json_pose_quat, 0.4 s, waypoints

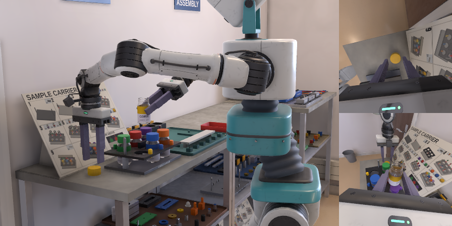R 458 -91 181, 57 65 -50, 75 -66 0, 46. L 563 130 56, 0 0 -100, 94 -33 0, 53. Base. Camera -61 1422 446, 27 -95 -17, -96 -27 -2
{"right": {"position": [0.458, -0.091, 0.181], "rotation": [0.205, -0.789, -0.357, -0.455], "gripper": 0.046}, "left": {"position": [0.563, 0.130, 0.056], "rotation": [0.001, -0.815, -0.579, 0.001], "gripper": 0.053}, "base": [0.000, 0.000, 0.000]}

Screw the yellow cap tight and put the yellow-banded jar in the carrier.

{"right": {"position": [0.454, -0.087, 0.181], "rotation": [0.209, -0.787, -0.359, -0.455], "gripper": 0.036}, "left": {"position": [0.563, 0.130, 0.051], "rotation": [0.001, -0.816, -0.578, -0.002]}}
